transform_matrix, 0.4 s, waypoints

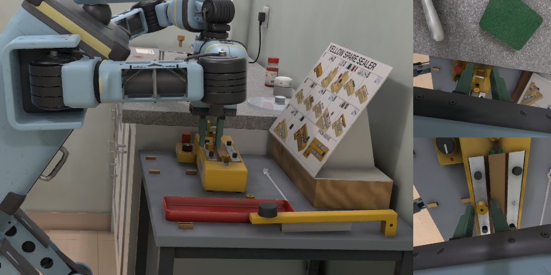R 432 25 86, 0 0 -100, 99 11 0, 30. L 452 259 186, 0 0 -100, 100 -1 0, 30. Base. Camera 217 -1636 536, 12 96 -25, 99 -10 9
right matrix: -0.115 0.993 -0.001 0.432 0.993 0.115 0.002 0.025 0.002 -0.001 -1.000 0.086; gripper: 0.030
left matrix: 0.008 1.000 -0.002 0.452 1.000 -0.008 -0.003 0.259 -0.003 -0.002 -1.000 0.186; gripper: 0.030
base: 0.000 0.000 0.000

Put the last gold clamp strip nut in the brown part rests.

right matrix: 0.736 0.677 -0.001 0.432 0.677 -0.736 0.000 0.025 -0.001 -0.001 -1.000 0.086
left matrix: 0.008 1.000 -0.002 0.452 1.000 -0.008 -0.003 0.259 -0.003 -0.002 -1.000 0.187
